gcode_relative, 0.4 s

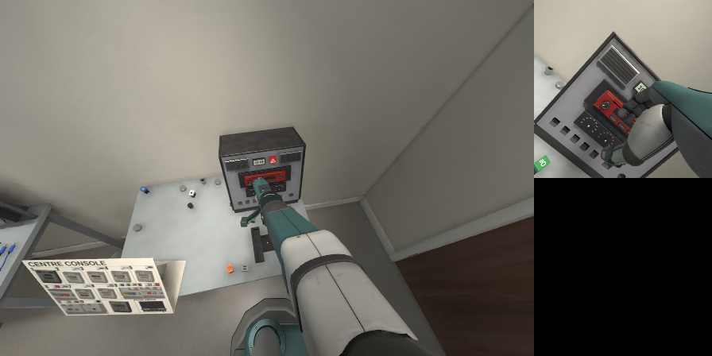R -86 584 295, -6 25 -97, -21 94 25, 51, tips 15 14 125, 21 80 125, 4 79 125. Base. Head 90 55. Camera -60 246 888, 0 58 -82, 100 0 0

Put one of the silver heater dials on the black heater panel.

M100 (base) -7.7 0.0 0.1
